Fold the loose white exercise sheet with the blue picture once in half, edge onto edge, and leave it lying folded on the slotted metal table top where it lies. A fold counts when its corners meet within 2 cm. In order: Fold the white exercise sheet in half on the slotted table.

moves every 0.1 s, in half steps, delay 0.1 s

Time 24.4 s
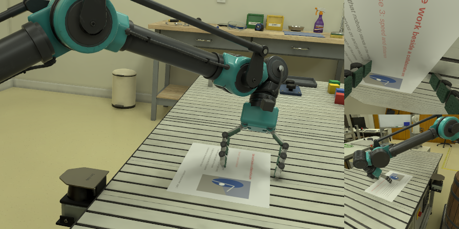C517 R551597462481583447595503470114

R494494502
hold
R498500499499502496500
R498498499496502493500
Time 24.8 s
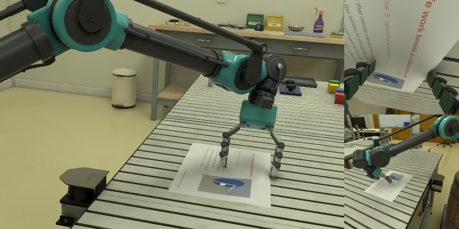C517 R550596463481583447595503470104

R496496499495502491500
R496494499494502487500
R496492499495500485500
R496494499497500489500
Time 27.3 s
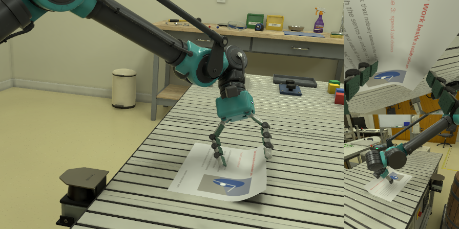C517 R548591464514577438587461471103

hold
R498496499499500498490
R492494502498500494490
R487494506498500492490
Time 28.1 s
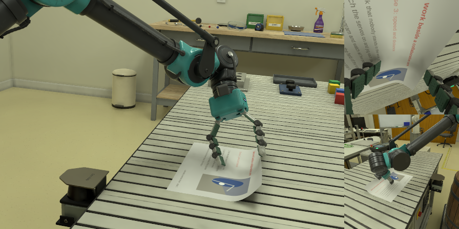C517 R545590465519574436584454472093

R490490501495500476500
R488488502493500469500
R484490501492500467500
R486492502492500467500
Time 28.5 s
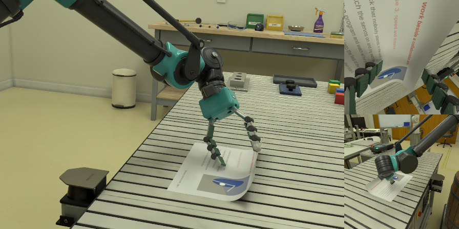C517 R543588466532568434575439474087

R490492501494500479500
hold
hold
hold
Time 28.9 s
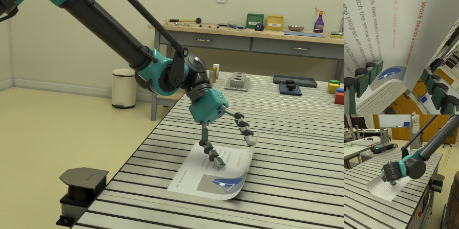C517 R542588466542559431564427477087

R487504506499500498490
R478510511499500496490
R477512513499500498490
R481512508
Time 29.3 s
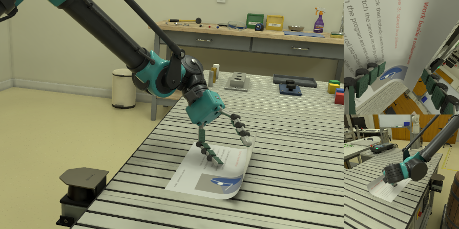C517 R539589467543558431563426477086

R483510505
R485510505500500500490
R490504503500500500490
R496498499500500500490
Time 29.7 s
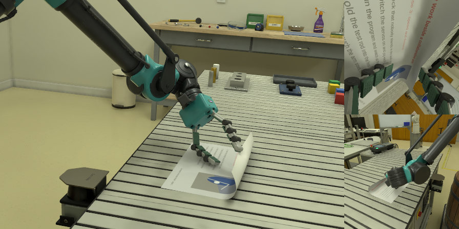C517 R536592469543558431563426477075

R498496499502500499490
R498496499502500499490
R499496498500500500490
R499498498500500500490
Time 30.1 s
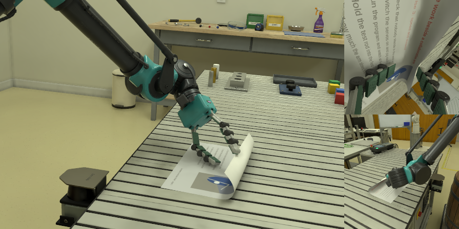C517 R535592469543558431563426477066

R498498499500500500490
R498496499500500500490
R498496499500500500490
R499498498500500500490
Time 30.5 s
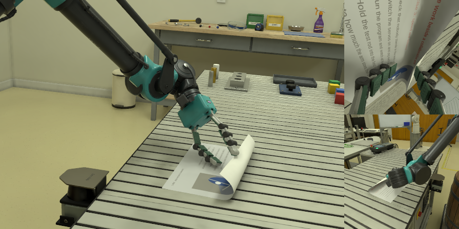C517 R535592469543558431563426477057

R499498498500500500490
R498496499500500500490
R498496499500500500490
R499498498500500500490
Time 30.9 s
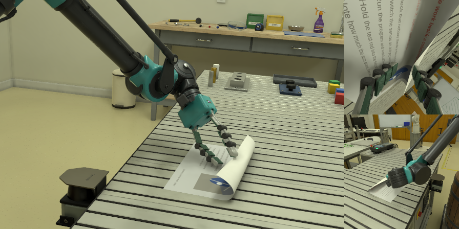C517 R535592469543558431563426477045

R499498498500500500490
R498496499500500500490
R498496499500500500490
hold
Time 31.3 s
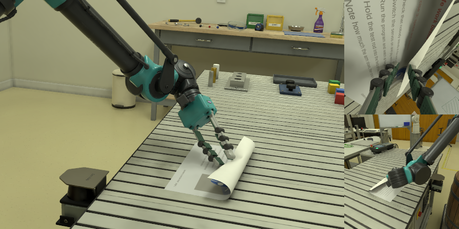C517 R535592469543558431563426477028

R499498498500500500497
hold
hold
R498494499503500510500
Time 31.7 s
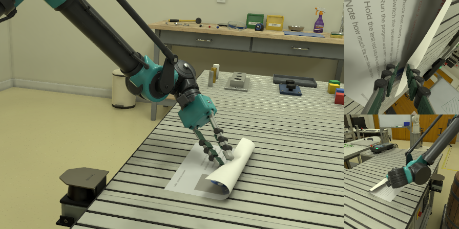C517 R535592469543558431563426477022

R496492499506500519500
R494490500507500523500
R490488501508500527500
R486484502507500531500
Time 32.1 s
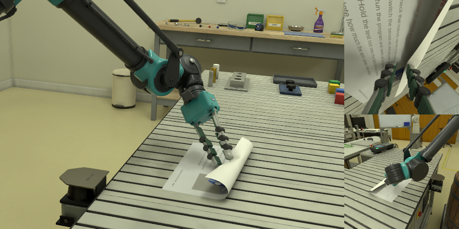C517 R535591469536565433572435475023

R484482501508500533500
R482482501508500533500
R482482501508500535500
R484482503510500534500
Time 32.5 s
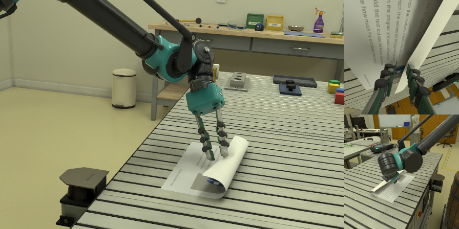C517 R531588470516576437587459472023

R484482503514500533500
R482482501517498530500
R482484497523498527500
R482484497524500526500
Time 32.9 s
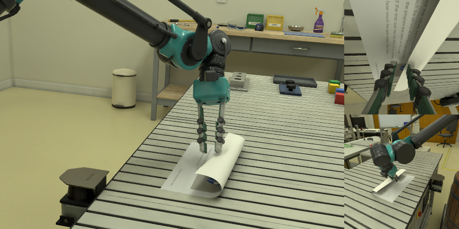C517 R528585471499583445594481470023

R485484498526500526500
R485484498526500524500
R484486496525502520500
R485486498525502520500
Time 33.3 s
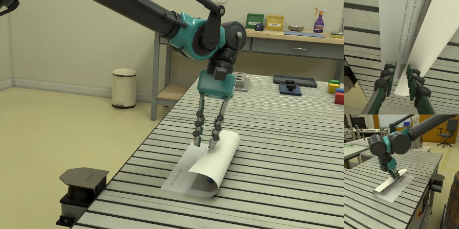C517 R525582471482590461595505469023

R485484498522502518500
R485486498522504517500
R487488498521508515500
R491490498513516509500
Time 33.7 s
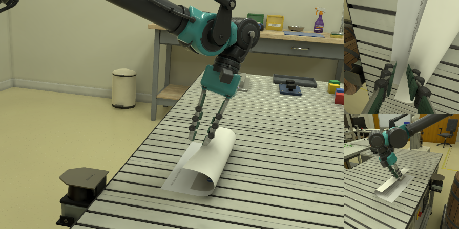C517 R522580471469592478592524470023

R494494502505528503500
R495496504502540499500
R495496506502548499500
R497496505500552500500
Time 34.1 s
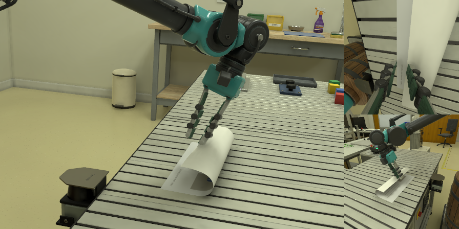C517 R521579472463592492582529450023

R497496503500554500500
R497496505502554499500
R497496505502552499500
R499496504502552499500
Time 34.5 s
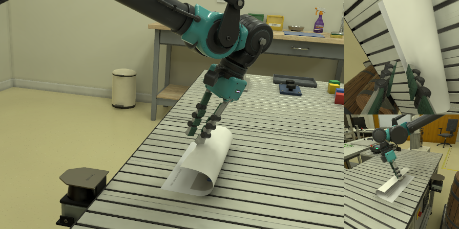C517 R520579473463592508555529422023

R499494502502552499500
R499496502500552500500
R499496502500552500500
R501496502502552499500
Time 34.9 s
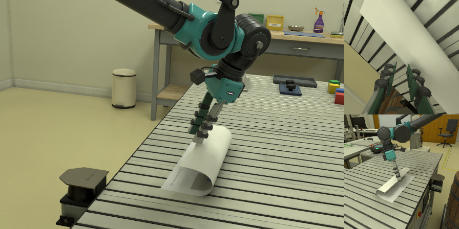C517 R520578474468592520525529407023

R501494502502552499500
R501494502499552498500
R500496500499552498500
R502496499500552500500
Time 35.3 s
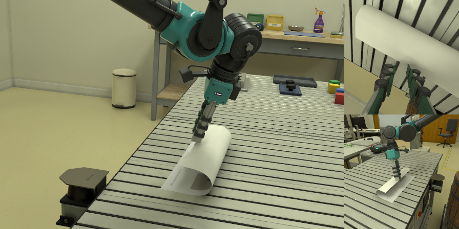C517 R521578475479593531486529405023

R502496499500552500500
R502496499499552498500
R499494498501552498500
R499494498501552498500
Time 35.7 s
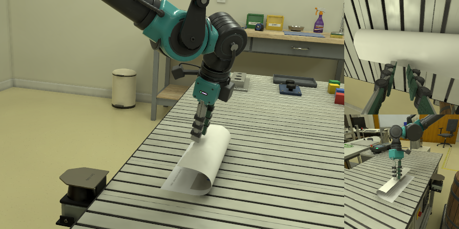C517 R522578475493593537450529418023

R501496498499552498500
R501496498500552500500
R499496498500554500500
R499496496500554500500
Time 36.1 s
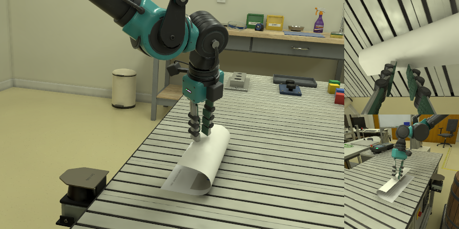C517 R523578475508593537423529444023

R501496496499552498500
R499496496499552498500
R498496494500552500500
R498496494500552500500
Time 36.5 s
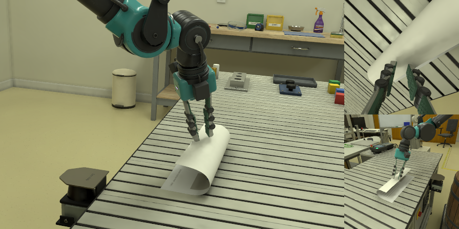C517 R523578474524593529406529484023

R498496494500550500500
R498494494500544500500
R497496497500534500500
R498496499499518498500
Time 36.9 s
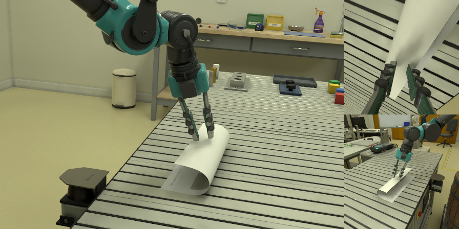C517 R523577473532593519406529518023

hold
hold
R498498499500500500500
hold
hold
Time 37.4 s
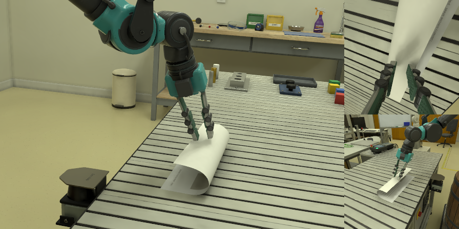C517 R523578473534593517407530522023

R498496499500500500512
R492498500498504501500
R485500505496508501500
R479506506495508504500
R480514504493506504500
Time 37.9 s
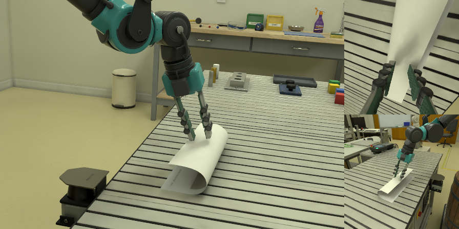C517 R520578474533593514408529525034

R485526505491504505500
R489536503487502506500
R495540504487504506500
R499538502489504503500
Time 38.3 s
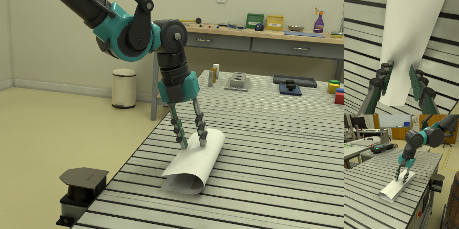C517 R518586475530595504407527526035

R498534501490502503500
R498528499492502502500
R499516498
hold
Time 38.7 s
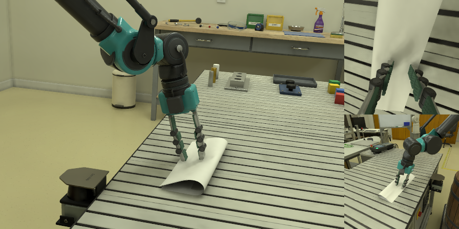C517 R518592475528596499407528526035

hold
hold
hold
R508498498501500502536
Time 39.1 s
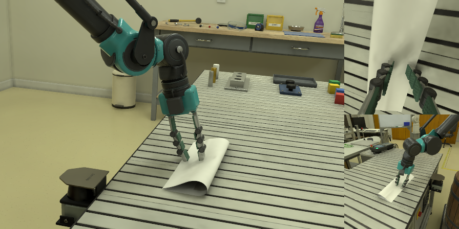C517 R518593475528596499407527526034

R517496495501500504500
R522498491502500506500
R521500492502500506500
R511500497502500506500
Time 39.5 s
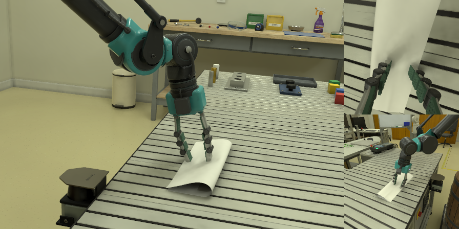C517 R522593474524597499406523526057

R504500499502500506500
R501500498502500506500
R501500498502500508500
R501502498502500514500
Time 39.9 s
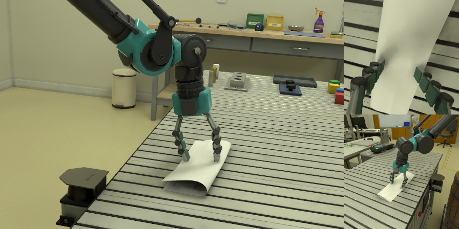C517 R523593474519598500405518526071

R501504498501500518500
R504504499502500520500
R504506499501502518500
R502506499498502515500
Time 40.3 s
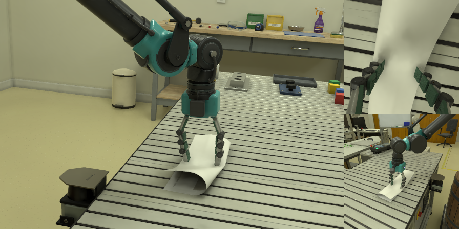C517 R524595474506600501404505527071

R500504500499500511500
R498504499500500506500
R498502499
R498490499500500500500
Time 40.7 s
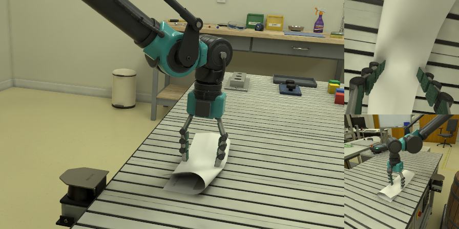C517 R524595474499600500404499527072

R498472501
R498444501
R499424498
R499414496
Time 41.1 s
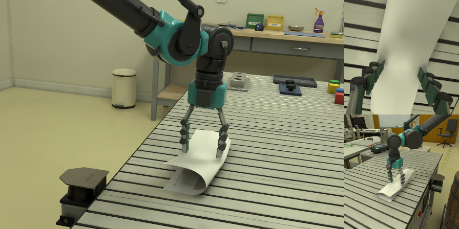C517 R524584474499600500404499527072

R501418498
R501448498
R499482498
hold
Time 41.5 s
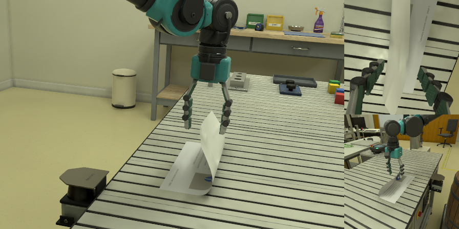C517 R525574474499600500404499527072

hold
hold
hold
hold
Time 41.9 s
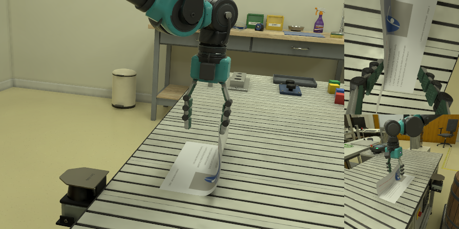C517 R525574474499600500404499527072

hold
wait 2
R495502497497494489539
R491508498494490475500
R485518500493494469500
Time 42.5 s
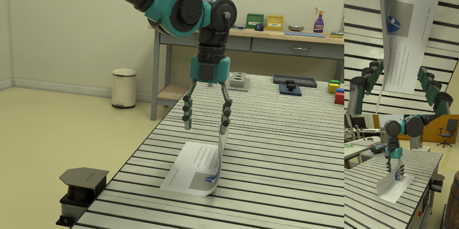C517 R524575474505600498403506524072

R485526500492498465500
R490532501492500465500
R496534499492500465500
R502530499492500465500
